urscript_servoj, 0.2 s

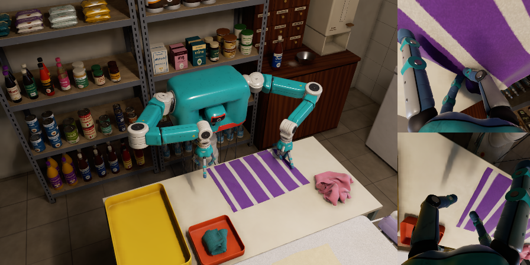R joints 88 58 -72 122 98 -87 13, 373 -170 140, 0 0 -100, 35 94 0, 36, tips 0 -25 123, 96 0 109, 0 25 123, -96 0 108. L joints 59 71 -67 122 -101 80 -26, 379 294 14, 1 0 -100, 0 -100 0, 1, tips 0 7 125, 95 0 110, 0 -7 125, -96 0 108. Torso joints 402. Base. Camera 1437 -592 1307, -72 27 -64, 37 93 -2
servoj([1.5421, 1.0126, -1.2626, 2.1290, 1.7106, -1.5251, 0.2195]) # right
rq_move(181) # right
set_thumb([0.000, -0.025, 0.123]) # right
set_index([0.096, 0.000, 0.109]) # right
set_middle([0.000, 0.025, 0.123]) # right
set_ring([-0.096, 0.000, 0.108]) # right
servoj([1.0294, 1.2472, -1.1654, 2.1336, -1.7634, 1.4022, -0.4622]) # left
rq_move(253) # left
set_thumb([0.000, 0.007, 0.125]) # left
set_index([0.095, 0.000, 0.110]) # left
set_middle([0.000, -0.007, 0.125]) # left
set_ring([-0.096, 0.000, 0.108]) # left
set_torso([0.402])
set_base([0.000, 0.000, 0.0000])

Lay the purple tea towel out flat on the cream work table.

servoj([1.5422, 1.0120, -1.2625, 2.1269, 1.7111, -1.5256, 0.2181]) # right
rq_move(182) # right
set_thumb([0.000, -0.026, 0.123]) # right
servoj([1.0303, 1.2453, -1.1669, 2.1328, -1.7627, 1.4041, -0.4607]) # left
rq_move(255) # left
set_thumb([0.000, -0.002, 0.121]) # left
set_index([0.096, 0.000, 0.109]) # left
set_middle([0.000, 0.005, 0.119]) # left
set_ring([-0.094, 0.000, 0.109]) # left
set_base([0.000, 0.000, 0.0001])
